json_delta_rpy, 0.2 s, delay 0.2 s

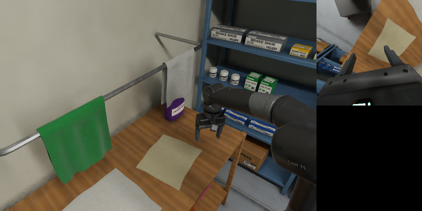R 446 167 1100, -1 -1 -100, -9 100 -1, 85. Camera -207 418 1760, 81 -5 -59, -7 -100 -2

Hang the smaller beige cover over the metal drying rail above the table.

{"arm": {"position": {"x": -8.2, "y": 33.6, "z": -33.4}, "rotation": {"roll": -0.2, "pitch": 0.3, "yaw": 1.3}, "grip": 0.69}}
